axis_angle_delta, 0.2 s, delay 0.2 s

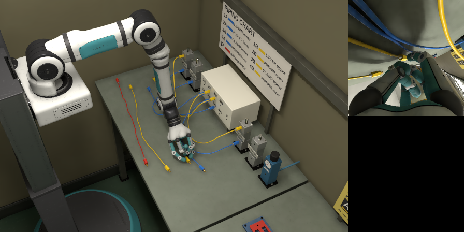R 485 -253 25, -1 -72 -69, -1 -69 72, 24, tips 0 32 90, 16 -5 147, -3 -11 124, 8 -14 107, -15 -5 147. Base. Camera -77 -1137 1398, 34 60 -73, 87 -49 0

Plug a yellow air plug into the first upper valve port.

position: -0.1 0.1 -0.7; rotation: 0.00 -0.95 0.31 0.1; gripper: 3.0; thumb: 0.0 -0.4 0.9; index: -0.6 0.2 -0.3; middle: -0.9 -0.5 -1.3; ring: 0.4 -0.2 -1.3; little: 0.6 0.2 -0.3
base: 0.0 0.0 0.0
